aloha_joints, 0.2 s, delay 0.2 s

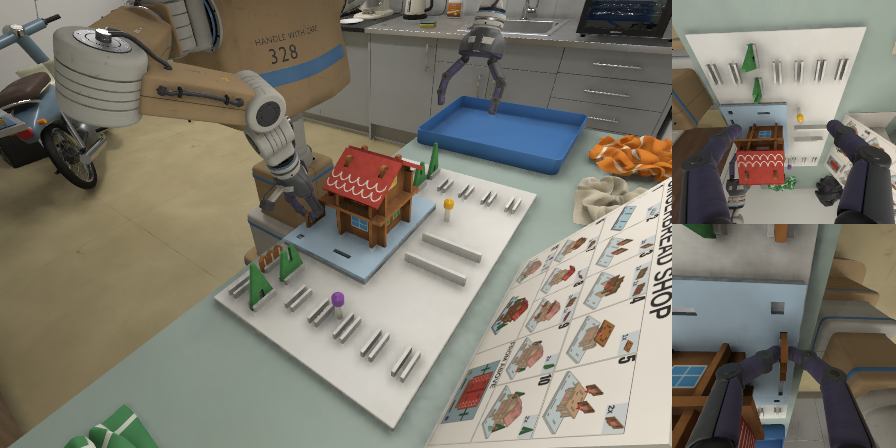R joints 91 50 -117 130 -51 -10 -17, 262 -208 58, -4 32 -95, -100 -1 4, 1, tips 0 -9 145, 0 9 146. L joints 117 24 -115 87 -56 33 -20, 452 140 231, 0 -34 -94, 100 0 -1, 100, tips 0 59 146, 0 -58 146. Torso joints 521. Base. Camera 736 -660 528, -52 60 -61, 78 62 -7
[2.034, 0.418, -2.013, 1.511, -0.985, 0.570, -0.343, 0.79, 0.000, 0.059, 0.146, 0.000, -0.058, 0.146, 1.594, 0.867, -2.036, 2.265, -0.891, -0.168, -0.299, 0.01, 0.000, -0.009, 0.145, 0.000, 0.009, 0.146, 0.521, 0.000, 0.000, 0.000]

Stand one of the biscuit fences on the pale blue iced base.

[2.034, 0.418, -2.013, 1.511, -0.985, 0.570, -0.343, 0.79, 0.000, 0.059, 0.146, 0.000, -0.058, 0.147, 1.581, 0.867, -2.040, 2.258, -0.884, -0.178, -0.310, 0.00, 0.000, 0.012, 0.133, 0.000, -0.024, 0.125, 0.521, 0.000, 0.000, 0.000]
